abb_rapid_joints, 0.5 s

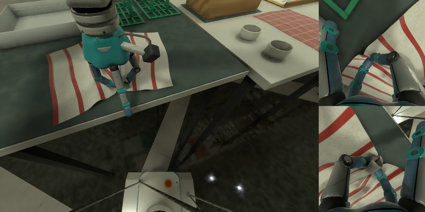R joints 75 2 -81 77 70 -81 -20, 359 93 9, 3 1 -100, -34 94 0, 7, tips 0 -11 119, 88 0 115, 0 9 119, -88 0 115. L joints 75 33 -76 66 -97 78 -23, 562 171 52, 3 1 -100, 34 -94 0, 0, tips 0 6 120, 77 0 121, 0 -6 120, -76 0 122. Torso joints 495. Base. Head 0 56. Camera 147 0 226, 56 0 -83, 0 -100 0
T_ROB_R: MoveAbsJ [74.9,1.8,-81.1,77.2,70.2,-81.1,-19.7], vmax, fine, tool0;
T_ROB_R: g_MoveTo 7.4;
T_ROB_R: Set_thumb [0.0,-11.4,119.2];
T_ROB_R: Set_index [88.2,0.0,115.2];
T_ROB_R: Set_middle [0.0,9.4,118.8];
T_ROB_R: Set_ring [-88.1,0.0,114.9];
T_ROB_L: MoveAbsJ [75.2,33.1,-76.5,65.6,-97.5,78.5,-22.6], vmax, fine, tool0;
T_ROB_L: g_MoveTo 0.0;
T_ROB_L: Set_thumb [0.0,5.9,120.3];
T_ROB_L: Set_index [77.4,0.0,121.4];
T_ROB_L: Set_middle [0.0,-5.7,119.8];
T_ROB_L: Set_ring [-76.0,0.0,121.6];
Set_torso [495.1];
Set_base [0.0,0.0,0.0];
Set_head [0.1,56.0];

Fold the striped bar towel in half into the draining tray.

T_ROB_R: MoveAbsJ [74.6,1.8,-81.2,76.8,70.2,-80.8,-20.1], vmax, fine, tool0;
T_ROB_R: g_MoveTo 49.6;
T_ROB_R: Set_thumb [0.0,-30.5,124.6];
T_ROB_R: Set_index [93.4,0.0,110.6];
T_ROB_R: Set_middle [0.0,32.5,125.0];
T_ROB_R: Set_ring [-96.1,0.0,108.0];
T_ROB_L: MoveAbsJ [75.2,33.0,-76.5,65.4,-97.4,78.5,-22.8], vmax, fine, tool0;
T_ROB_L: g_MoveTo 0.3;
T_ROB_L: Set_thumb [0.0,-14.5,104.2];
T_ROB_L: Set_index [77.0,0.0,121.6];
T_ROB_L: Set_middle [0.0,23.3,92.8];
T_ROB_L: Set_ring [-76.5,0.0,121.4];
